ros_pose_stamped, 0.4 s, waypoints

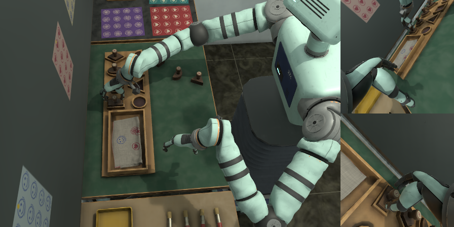R 708 -106 62, 0 1 -100, 100 -2 0, 45, tips 13 9 104, 18 68 105, 3 67 105. L 473 174 137, 0 0 -100, -97 26 0, 81, tips 13 10 103, 18 -89 104, 3 -90 106. Base. Camera 581 623 1095, -7 -53 -85, -100 9 3
right_pose: {position: {x: 0.7077, y: -0.1062, z: 0.0617}, orientation: {x: -0.714, y: -0.700, z: -0.002, w: 0.005}}
right_gripper: {position: 0.0455}
right_thumb: {thumb_x: 0.0125, thumb_y: 0.0094, thumb_z: 0.1044}
right_index: {index_x: 0.0179, index_y: 0.0675, index_z: 0.1052}
right_middle: {middle_x: 0.0033, middle_y: 0.0675, middle_z: 0.1052}
left_pose: {position: {x: 0.4727, y: 0.1740, z: 0.1372}, orientation: {x: -0.608, y: 0.794, z: 0.000, w: 0.003}}
left_gripper: {position: 0.0806}
left_thumb: {thumb_x: 0.0126, thumb_y: 0.0103, thumb_z: 0.1031}
left_index: {index_x: 0.0177, index_y: -0.0893, index_z: 0.1041}
left_middle: {middle_x: 0.0029, middle_y: -0.0899, middle_z: 0.1056}
base: {forward: 0.0000, left: 0.0000, turn_left: 0.000}

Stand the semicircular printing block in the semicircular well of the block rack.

right_pose: {position: {x: 0.7080, y: -0.1062, z: 0.0679}, orientation: {x: -0.714, y: -0.700, z: -0.002, w: 0.005}}
right_gripper: {position: 0.0454}
right_thumb: {thumb_x: 0.0126, thumb_y: 0.0104, thumb_z: 0.1045}
right_index: {index_x: 0.0178, index_y: 0.0681, index_z: 0.1049}
right_middle: {middle_x: 0.0033, middle_y: 0.0683, middle_z: 0.1049}
left_pose: {position: {x: 0.4728, y: 0.1740, z: 0.1371}, orientation: {x: -0.608, y: 0.794, z: 0.001, w: 0.003}}
left_thumb: {thumb_x: 0.0126, thumb_y: 0.0107, thumb_z: 0.1038}
left_index: {index_x: 0.0176, index_y: -0.0894, index_z: 0.1041}
left_middle: {middle_x: 0.0030, middle_y: -0.0901, middle_z: 0.1055}
base: {forward: 0.0002, left: 0.0001, turn_left: 0.000}
